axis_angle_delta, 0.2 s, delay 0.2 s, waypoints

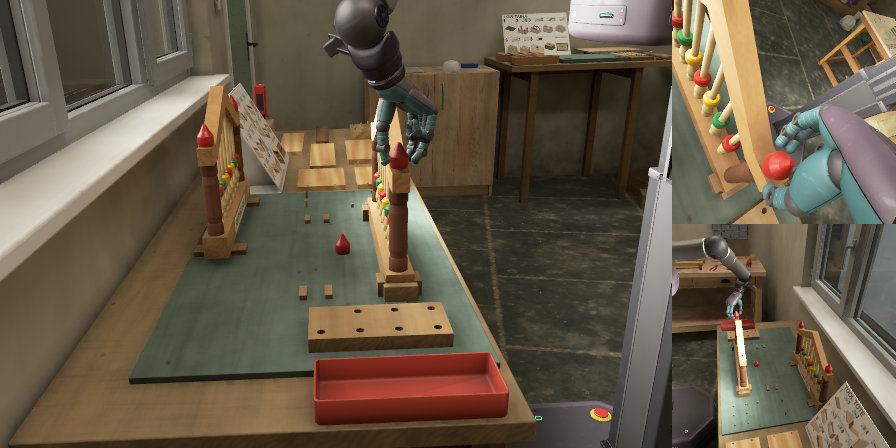R 452 27 266, 9 6 -99, -82 -57 -11, 44, tips 15 17 125, 23 76 125, 7 76 125, -10 40 66, -21 39 59. Base. Camera 583 987 510, -2 -94 -35, -100 3 -3

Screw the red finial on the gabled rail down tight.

position: 0.1 -0.1 0.2; rotation: 0.00 0.00 1.00 60.3; thumb: 0.0 0.0 0.0; index: 0.0 0.1 0.0; middle: 0.0 0.0 0.0; ring: 0.0 0.0 0.0; little: 0.0 0.0 0.0
base: 0.0 0.0 0.0
